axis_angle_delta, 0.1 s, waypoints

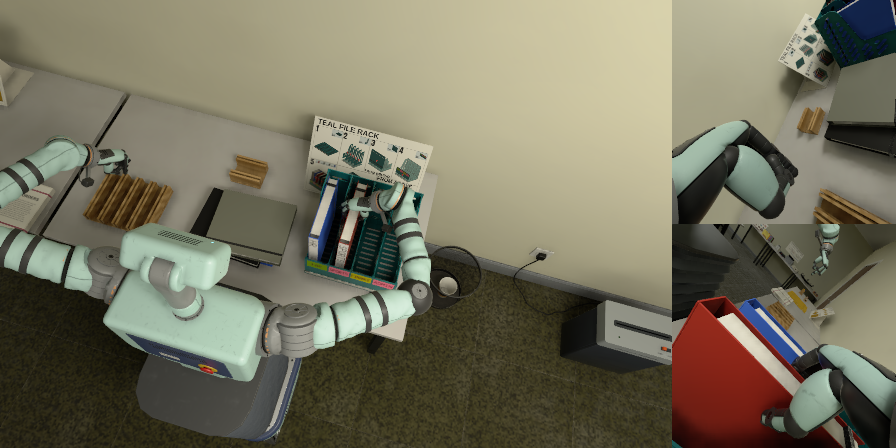R 477 -274 261, -1 13 -99, 3 99 13, 26, tips 12 18 104, 17 56 104, 3 57 105. L 370 399 362, 0 0 -100, -86 50 0, 0, tips 18 -37 68, 14 -40 105, 6 -37 62. Base. Camera -165 -335 1523, 43 7 -90, 27 -96 5

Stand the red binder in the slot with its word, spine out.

right position: 0.0 0.2 -1.2; rotation: -0.09 -0.15 -0.98 1.0; gripper: 1.1; thumb: 0.4 3.6 -1.5; index: 0.0 -2.0 -0.8; middle: 0.1 -1.4 -0.6
left position: 0.0 0.0 0.0; rotation: -0.57 -0.35 -0.74 0.4; thumb: 0.0 0.0 0.0; index: 0.0 0.0 0.0; middle: 0.0 0.0 0.0
base: 0.0 0.0 0.0
